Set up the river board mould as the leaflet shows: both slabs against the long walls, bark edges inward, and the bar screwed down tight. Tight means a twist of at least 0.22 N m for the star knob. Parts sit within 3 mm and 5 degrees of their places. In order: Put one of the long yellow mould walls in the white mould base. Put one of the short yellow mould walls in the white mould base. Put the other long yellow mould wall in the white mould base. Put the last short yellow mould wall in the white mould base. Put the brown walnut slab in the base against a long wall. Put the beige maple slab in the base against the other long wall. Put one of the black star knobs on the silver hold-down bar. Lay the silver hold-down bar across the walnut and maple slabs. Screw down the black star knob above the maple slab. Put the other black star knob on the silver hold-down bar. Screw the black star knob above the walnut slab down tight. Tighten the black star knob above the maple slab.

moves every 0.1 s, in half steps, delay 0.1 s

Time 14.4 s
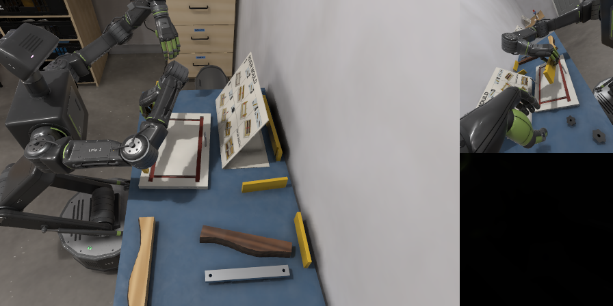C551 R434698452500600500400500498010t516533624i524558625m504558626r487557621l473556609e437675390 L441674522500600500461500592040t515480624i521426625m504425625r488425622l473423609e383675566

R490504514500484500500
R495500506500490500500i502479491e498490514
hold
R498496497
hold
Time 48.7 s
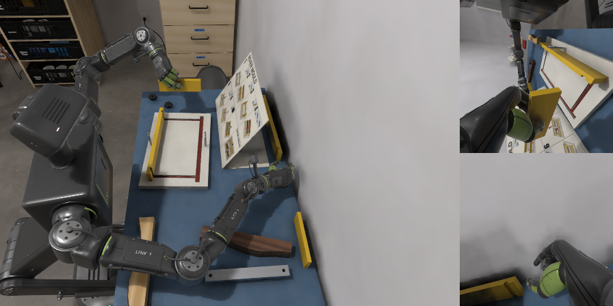C551 R558720415525543587597485480015t515526625i515568625m506543574r490540566l478539559e480704315 L455692495571571500500500600006t514466624i523445625m503446625r490457556l478458551e359690511

R502516520 Lt500469486m501516491
R503516525
R502516523
R502512523 Li497515493m497514492
R500510524
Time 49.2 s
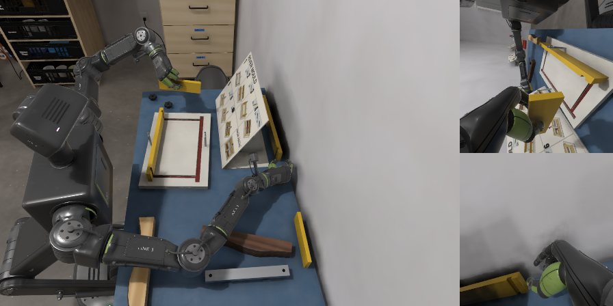C551 R559725422525543587597484480015t515526625i515568625m506543574r490540566l478539559e480708322 L455692495571571500500500600006t513466624i523446624m509445625r490457556l478458551e359690511

R499506526
R498502528 Lt503470486i497514494m500518490
R498498528
R497498527
R496498525e498496531 Lt504469487m501519490
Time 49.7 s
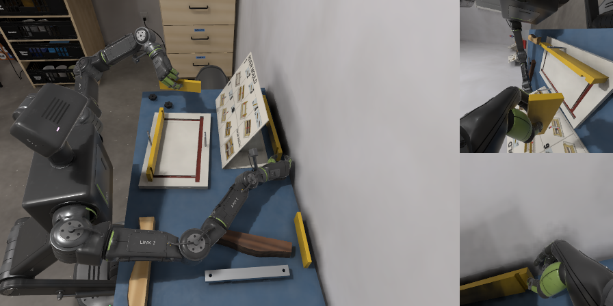C551 R559727431525543587597484480015t515526625i515568625m506543574r490540566l478539559e479710332 L455692495571571500500500600006t511466623i524446625m503444625r490457556l478458551e359690511

R495498523
R496498518
R495500513 Lt505469486m498517490
R496496505
hold
